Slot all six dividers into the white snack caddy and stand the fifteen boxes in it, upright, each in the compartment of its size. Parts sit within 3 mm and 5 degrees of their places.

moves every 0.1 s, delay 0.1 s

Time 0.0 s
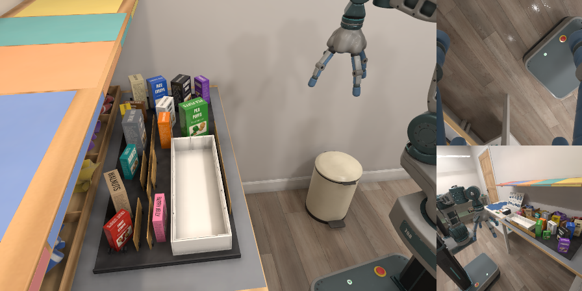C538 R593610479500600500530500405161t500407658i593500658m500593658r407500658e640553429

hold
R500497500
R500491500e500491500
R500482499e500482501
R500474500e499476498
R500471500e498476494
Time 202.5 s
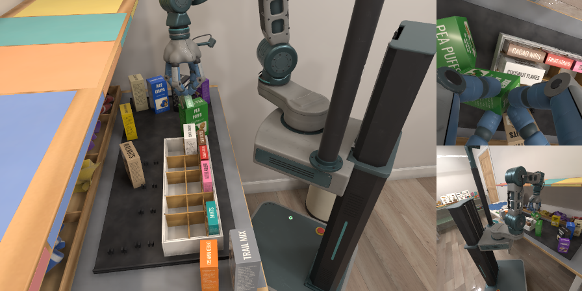C538 R474615464507598483461487409017t500474656i512500651m500510650r474500657e535534498

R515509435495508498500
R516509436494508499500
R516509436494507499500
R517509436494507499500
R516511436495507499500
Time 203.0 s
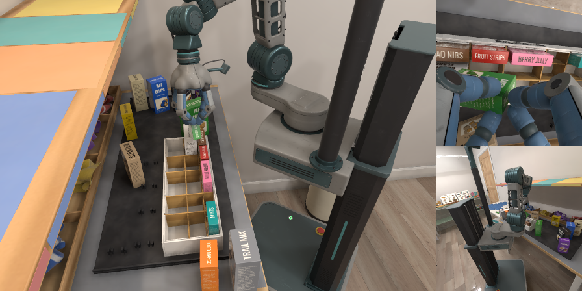C538 R482620430506596474448481417017t500474656i512500651m500510650r474500657e531534490

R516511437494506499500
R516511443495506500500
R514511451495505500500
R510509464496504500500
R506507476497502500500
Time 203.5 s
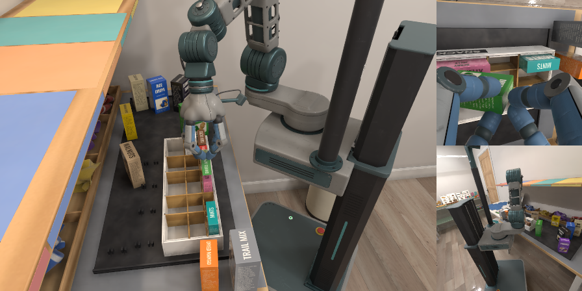C538 R490625401504594466439475425017t500475656i512500651m500510650r475500656e525535478

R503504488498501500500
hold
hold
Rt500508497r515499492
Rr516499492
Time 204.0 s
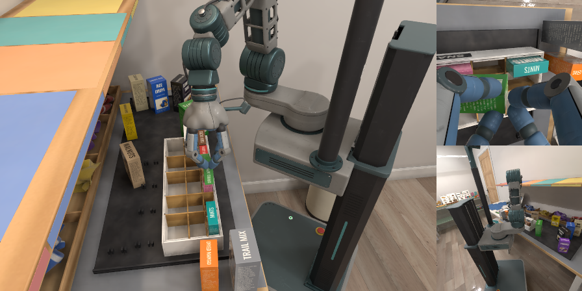C538 R491627396504593464438474426017t500475655i512500651m500510650r476500656e524535474

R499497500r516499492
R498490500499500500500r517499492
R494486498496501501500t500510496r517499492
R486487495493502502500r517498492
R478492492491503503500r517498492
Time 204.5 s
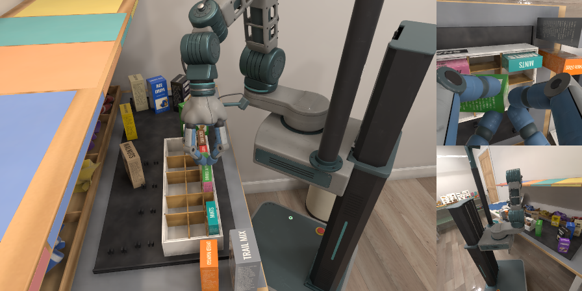C538 R488622395502591459437469428018t500474656i512500651m500510650r476500656e524535476

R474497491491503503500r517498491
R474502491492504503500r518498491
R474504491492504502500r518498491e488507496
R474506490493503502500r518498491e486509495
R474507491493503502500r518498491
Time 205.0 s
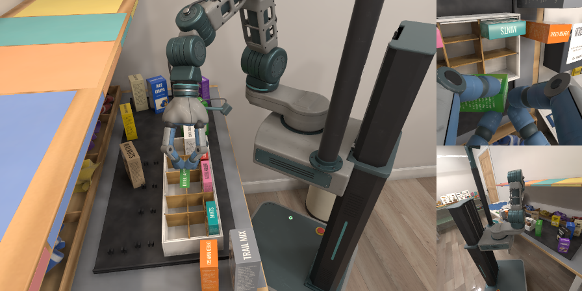C538 R476622390496585448435458437018t500474656i512500651m500511650r475500656e520536475

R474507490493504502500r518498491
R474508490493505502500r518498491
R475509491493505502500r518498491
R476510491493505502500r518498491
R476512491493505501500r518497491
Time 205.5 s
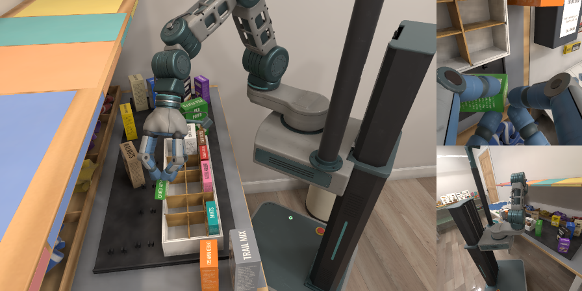C538 R461627385488577438432448448018t500474656i512500651m500511650r475500656e511541470

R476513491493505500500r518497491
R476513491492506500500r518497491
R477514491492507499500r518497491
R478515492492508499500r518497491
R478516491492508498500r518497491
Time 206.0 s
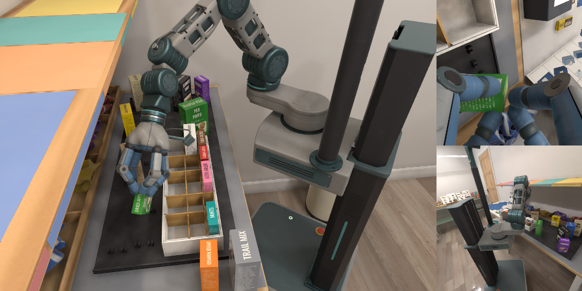C538 R450633380483570430427444462018t500474656i512500651m500511650r475500656e503546466

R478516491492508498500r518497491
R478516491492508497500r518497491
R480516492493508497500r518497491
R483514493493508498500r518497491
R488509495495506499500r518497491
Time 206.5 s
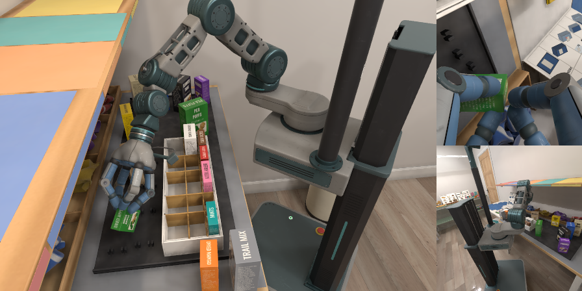C538 R438642375476561425420444480018t500474656i512500651m500511650r475500656e494555461

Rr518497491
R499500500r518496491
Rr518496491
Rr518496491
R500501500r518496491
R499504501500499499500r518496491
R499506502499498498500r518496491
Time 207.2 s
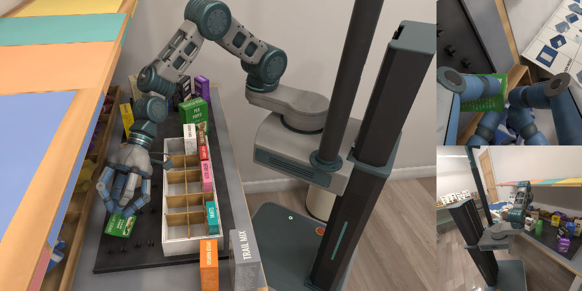C538 R436643374473559424419444485018t500474656i512500651m500511650r475500656e491558460

R500506506r518496491
R502504510498499500500r518496491
R504503512r518496491
R504504513498500500500r518496491
R504505512498500500500r518496491
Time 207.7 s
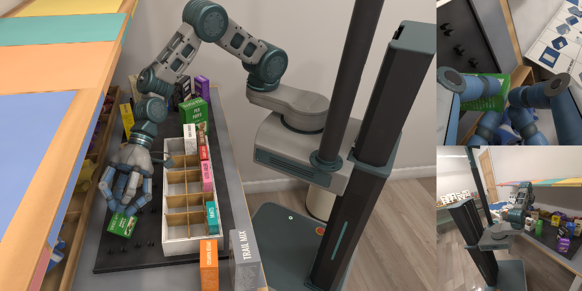C538 R437646378475557422419444485018t500474656i512500651m500511650r475500656e489559463

R504506513498500501500r518496492
R504507512r517495492
R504507512499500500500r517495492
R504507511499500500500r517495492
R503507510499500500500r517495492
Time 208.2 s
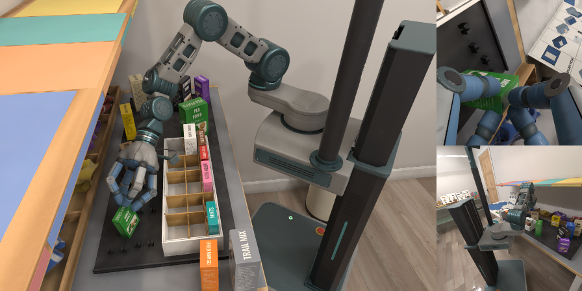C538 R439648384475554420419443487018t500474656i512500651m500511650r475500656e489560467

R502505506r517495492
Rr517495492
R500501500500500500500r517495492
Rr517495492
Rr517495492
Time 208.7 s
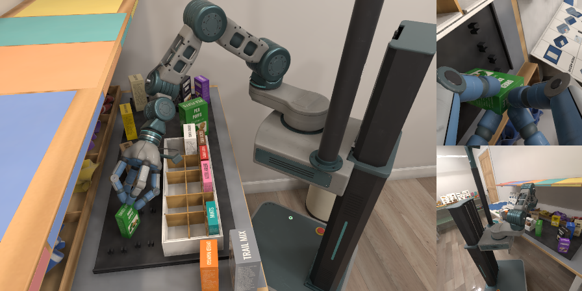C538 R439649387474553419419442488018t500474656i512500651m500511650r475500656e489561469

Rt500506498i498500499m500499499r509497496
Rt500500501i501500500m500501500r499500500
Rt500498500i502500500m500502500r498500500
Rt500496500i504500501m500504501r496500500
Rt500491499i514500502m500515503r491500500
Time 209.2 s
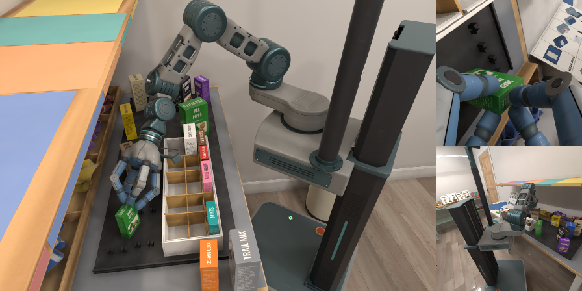C538 R439649387474553419419442488023t500471657i514500651m500512650r472500657e489561469

Rt500489500i518500504m500519505r489500500
Ri518500504m500518505
Rt500498501i512500504m500513504r496500501
Rt500502501i508500503m500508503r500500501
hold
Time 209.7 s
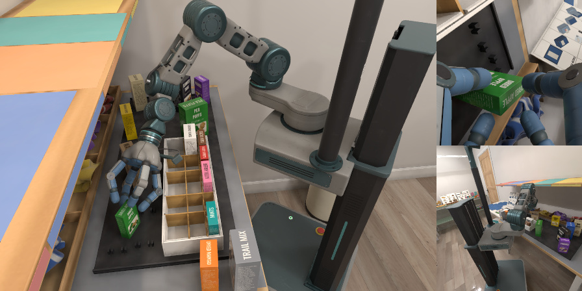C538 R439649386474553419419442488053t500462657i534500657m500534657r462500657e489561468

Rm500503501
hold
Ri501500500
R501498501
R502490505
R503481509
R503477511502499500500
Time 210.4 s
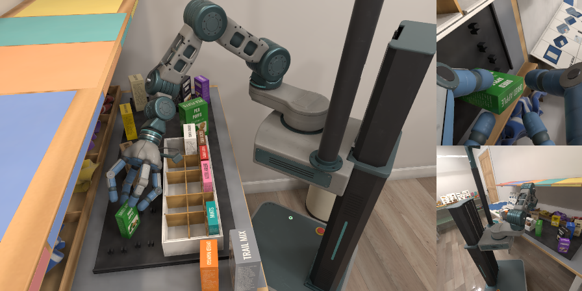C538 R440648387474553419419442488054t500463658i537500657m500536657r463500658e490560469

R503479508506499499500
R501486503514499497500
R499492497522499495500
R497497492529499495500
R496500488533501495500
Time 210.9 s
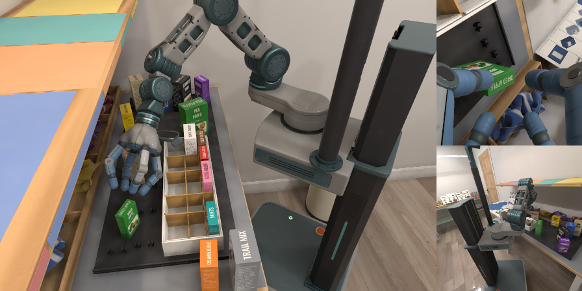C538 R441640390479571433417451474054t500463658i537500657m500536657r463500658e498549467

R497503485535503496500
R498505483535503496500
R498506483533503497500
R498507483530504497500
R501506486524503497500
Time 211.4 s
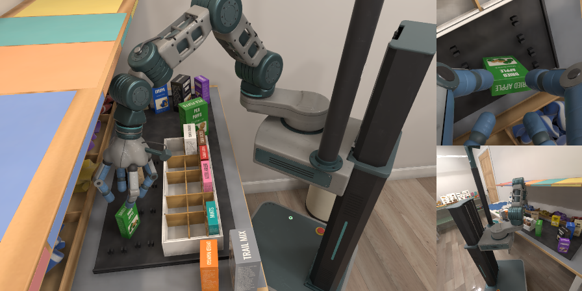C538 R439642384484597484413478455054t500463658i537500657m500537657r463500658e496552439

R502505489516502498500
R501502495509502499500
R501501499
hold
hold
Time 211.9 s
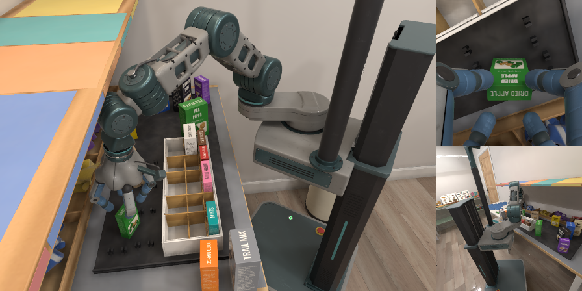C538 R440644381487599504411491455054t500463658i537500657m500536657r463500658e495556428

hold
R498510500500499501500
R497520500
R497523501500499500500
R497518501
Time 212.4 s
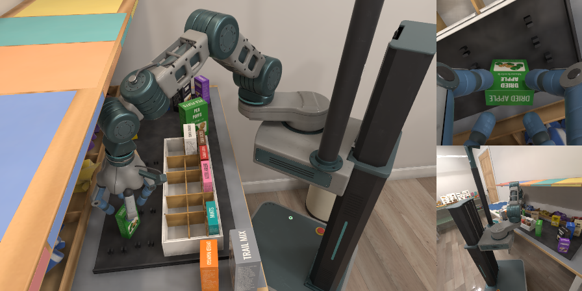C538 R439648381487599505412490454054t500463658i537500657m500536657r463500658e494558427

R499510501
hold
R500500500
hold
hold
Rt500506500i495500500m500495500r505500500
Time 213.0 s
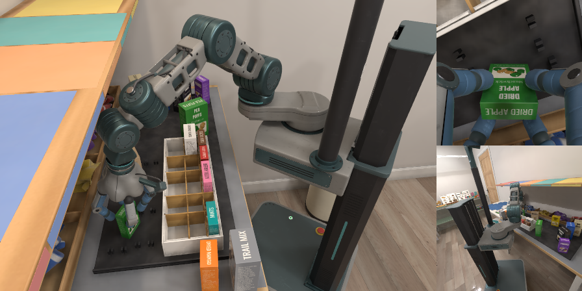C538 R438653382487599504412490454054t500463658i537500657m500536657r463500658e493560426

hold
Rt500506500i495500500m500495500r506500500
Rt500506500i495500500m500495500r506500500
Rt500506500i495500500m500495500r505500500
Rt500506500i495500500m500495500r505500500
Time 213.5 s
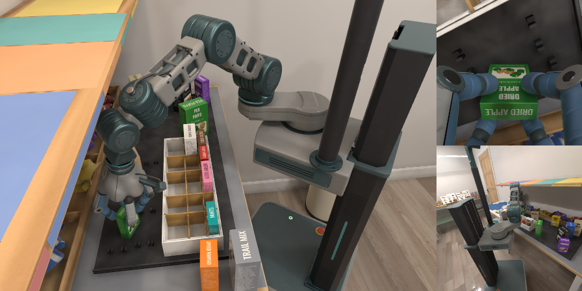C538 R438653382487599504412490454041t500471658i531500657m500530658r470500658e493560426

Rt500500499i495500500m500498500r500500499
Rt500505498i496500498m500495498r506500498
Rt500510496i488500495m500487495r514500494
Rt500515494i481500491m500480491r522500491
Rt500515494i480500491m500478490r523500490
Rt500515493m500480490
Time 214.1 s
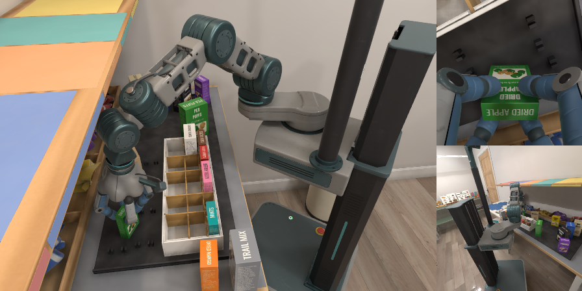C538 R438653382487599504412490454034t500474657i527500657m500527657r473500657e493560426

Rr521500490
hold
Rt500514494m500481491
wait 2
R502492501500498501500
R507483502500496502500
R518474504500492503500
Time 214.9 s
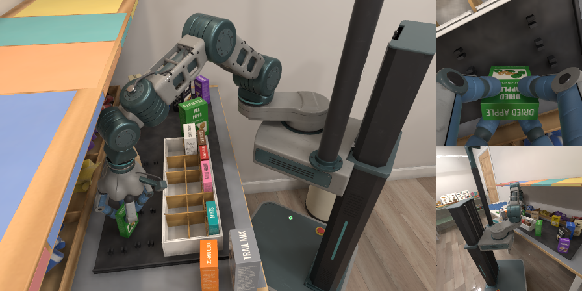C538 R439651382486599504413489452033t500475657i526500657m500526657r473500657e493559427

R530468506500487503500
R538466510501485502500
R543467512502486500500
R546472512502488498500
R548476512501490497500
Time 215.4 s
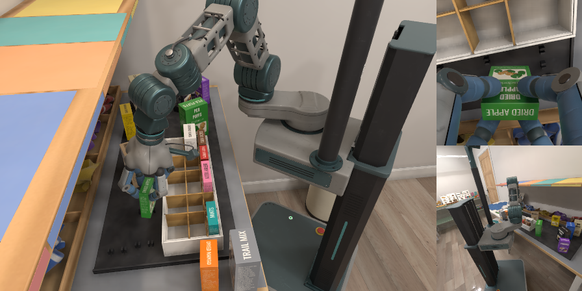C538 R459634386482598501427487433033t500475657i526500657m500526657r473500657e509544441

R551480513501492496500
R552483514501493495500
R551489513500493495500
R547494512500494496500
R537499509501495497500
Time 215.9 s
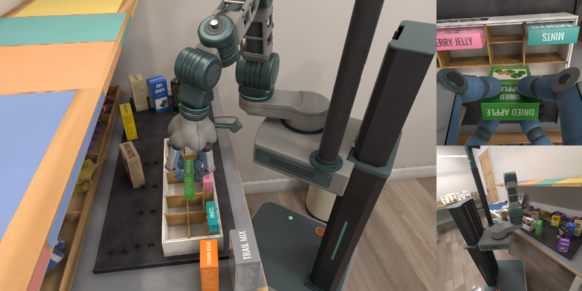C538 R482627393487599499436491424033t500475657i526500657m500526657r473500657e519537453

R526502505501497498500
R514502502501498498500
R505501501
hold
hold
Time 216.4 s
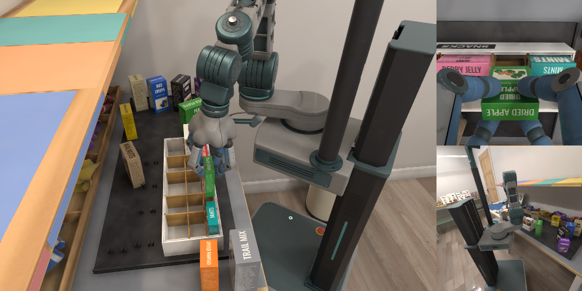C538 R492627395489599499439493421033t500475657i526500657m500526657r473500657e523535457

hold
R500507500500501500500
R500514500
R500520500500501499500
R500521501
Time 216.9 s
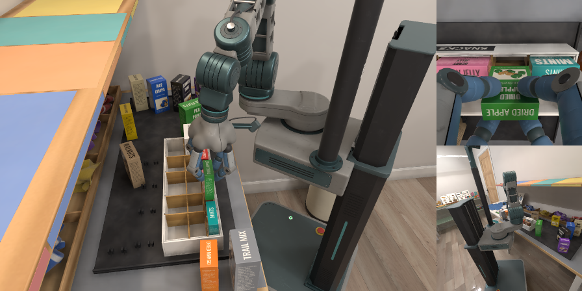C538 R491632394490600500438494422033t500475657i526500657m500526657r473500657e522536455

R500519501
R500517500e497507496
R501518500
R500521501
R500524500
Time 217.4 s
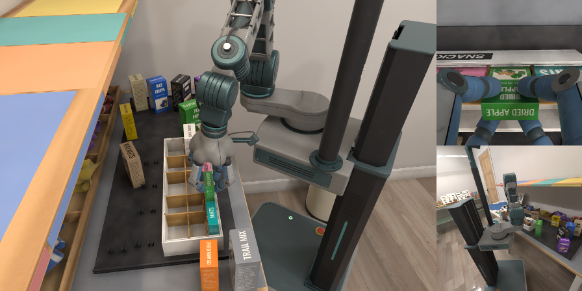C538 R491643395490600500438494422033t500475657i526500657m500526657r473500657e520539451

R500525500i481499491m499481491r521499490
R500520501i481499491m499481491r521499490
R500513500i481499491m499481491r521499490
R500507500i481499491m499481491r521499490
Ri481499491m499481491r521499490
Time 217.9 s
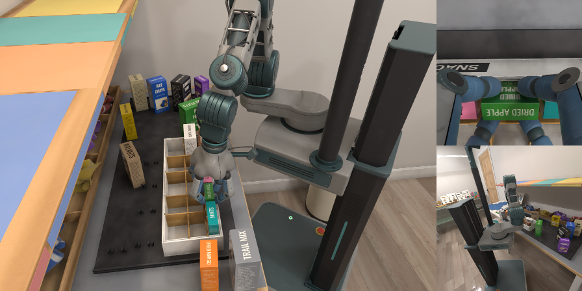C538 R491651394491600500438494422033t500475657i526500657m500526657r473500657e518542447

Ri481499491m499481491r521499490
Ri481499491m498481491r521499490
Ri481499491m498481491r521499490
Rt500507497i490499496m499490496r511499496
R500499500t500500499i499500500m500499500r500500499
Rt500498500i502500500m500502500r498500500
Rt500496500i504500500m500504500r496500500
Rt500491500i509500500m500509500r492500500
Rt500490500i510500500m500510500r491500500
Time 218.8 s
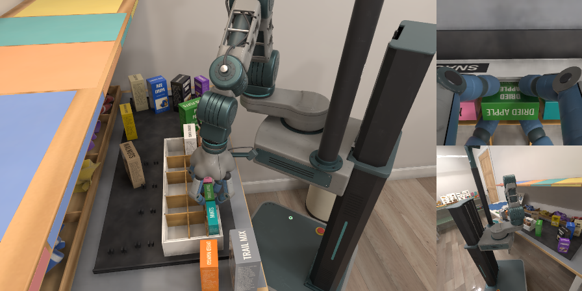C538 R491652395491600499438494422038t500472657i529500657m500529657r471500657e518542447

Rr493500500
R501498500t500495500i506500500m500505500r495500500
R502489500t500491500i509500500m500509500r491500500
R502478501
R502472506499499500500
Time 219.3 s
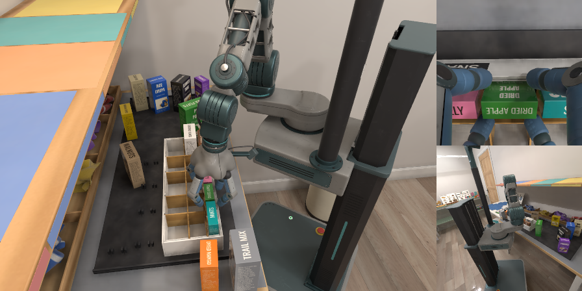C538 R492650394491600499438494422061t500460657i540500657m500540657r460500657e519541448

R501471514499497499500r497500500
R498475530501496497500
R495480545502495496500
R492485559502495496500
R491488566502495496500
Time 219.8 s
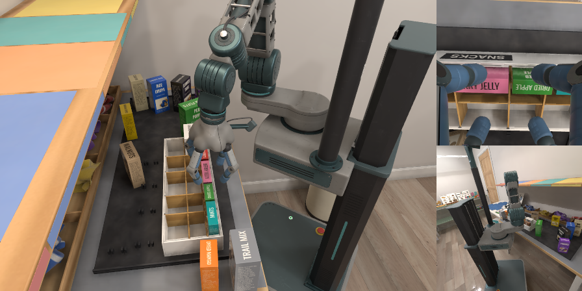C538 R491637406494600499442495419073t500454657i546500657m500546657r454500657e523536463

R492491569502495496500
R492493569502495496500
R492494570502495497500
R493494570502496497500
R494495569501496498500
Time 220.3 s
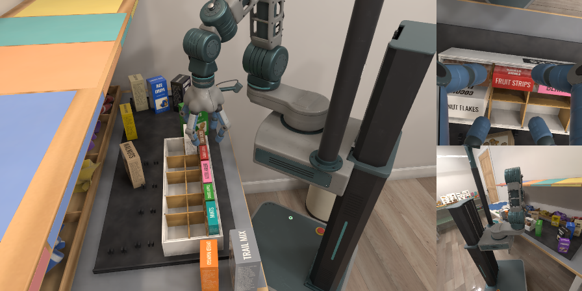C538 R487631445500600501451501413073t500454657i546500657m500546657r454500657e535533490

R494495569501496498500
R495495570501496499500
R496496570500497499500
R497497570500497500500
R498498570500497500500
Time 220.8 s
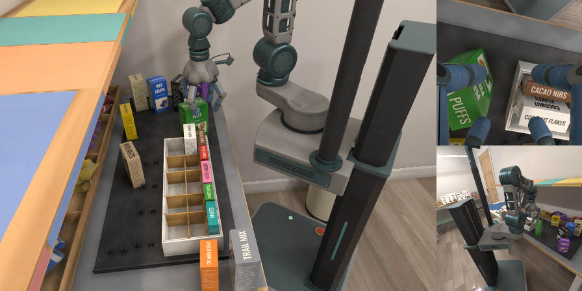C538 R485629477503600500456501410073t500454657i546500657m500546657r454500657e545533499

R498498570501497501500
R499499570501498501500
R499500570501498501500
R499501571501497502500
R498504570501496502500
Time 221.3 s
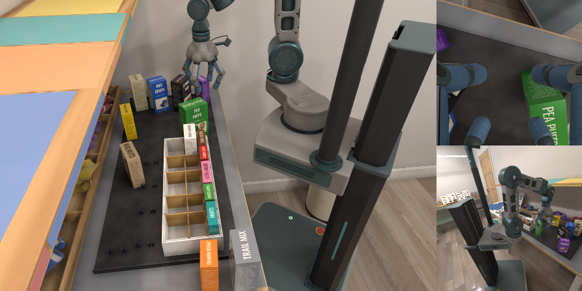C538 R485628513502600499461500408073t500454657i546500657m500546657r454500657e548533504

R497507568501494502500
R493514560501489502500
R490519549501485501500
R489520534501485500500
R490517521501487500500
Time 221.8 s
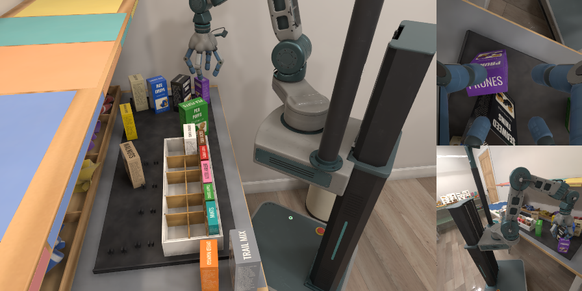C538 R482635547500600499479499402073t500454657i546500657m500546657r454500657e538538518

R493510509501492500500
hold
hold
hold
hold
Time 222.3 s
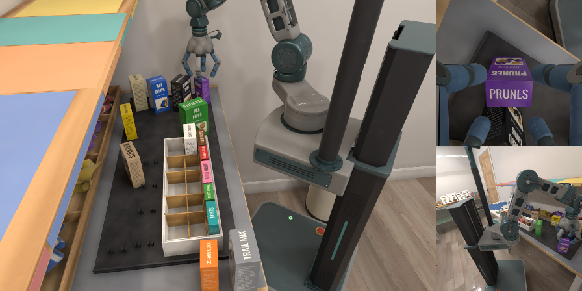C538 R480638551500600499489499401073t500454657i546500657m500546657r454500657e535540520

R499508500
R499515500500501500500
R499518500
R500514500
R501508500
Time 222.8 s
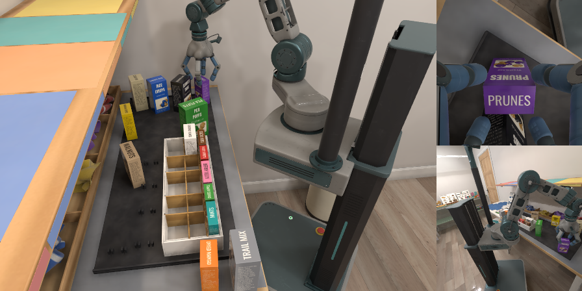C538 R480643551500600499488499401073t500454657i546500657m500546657r454500657e533541521

hold
hold
hold
Rt500505500i495500500m500495500r505500500
hold
hold
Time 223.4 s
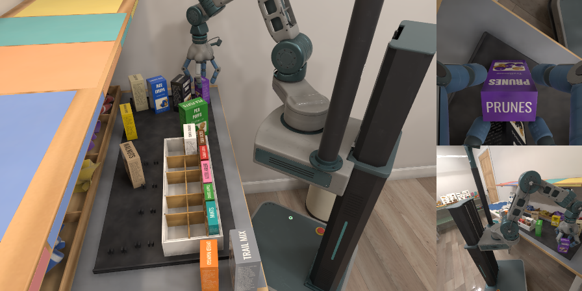C538 R480645551500600500488500401069t500456657i544500657m500544657r456500657e533541521

Rt500505500i496500500m500495500r505500500
Rt500505500i496500500m500495500r505500500
Ri496500500r505500500
Rt500499500i496500500m500499500r499500500
Rt500503499i496500499m500496499r504500499
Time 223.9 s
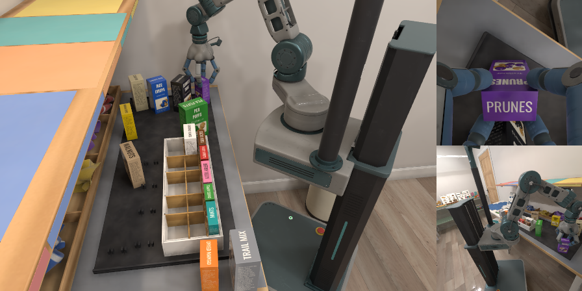C538 R480645551500600500488500401059t500461658i538500657m500539658r461500658e533541521

Rt500509497i488500496m500487496r513500496
Rt500514495i481500493m500479493r522500492
Rt500514495i479500492m500478492r523500492
Ri480500493r521500492
Rt500512496
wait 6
R500493500
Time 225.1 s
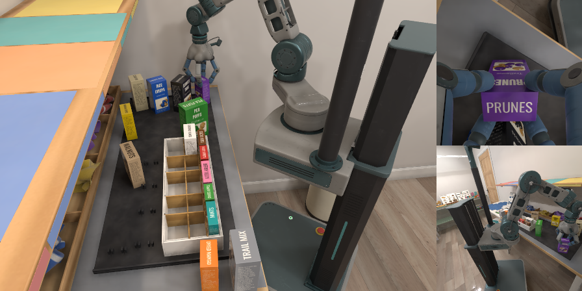C538 R480645551500600500488500401053t500464656i536500657m500536657r464500657e533541521

R500484498
R501471492501502500500
R502460483500503499500
R502454468499502498500
R500452455499501497500
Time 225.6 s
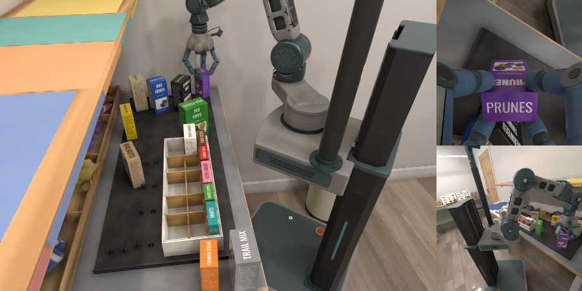C538 R480632546501600500485500401053t500464656i536500657m500536657r464500657e537538517

R497455446500502497500e518492478
R495458442500503499500
R496463440500505500500
R496468437500507501500
R496478432500508501500
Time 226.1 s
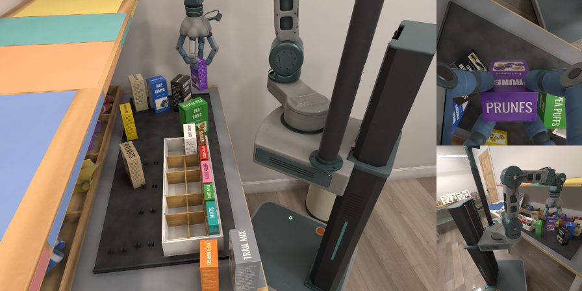C538 R479610518502600501479501402053t500464656i536500657m500536657r464500657e547534505

R497487430499509500500
R498495429499510499500
R499500428499510499500
R500503428500509500500
R501505428500509500500
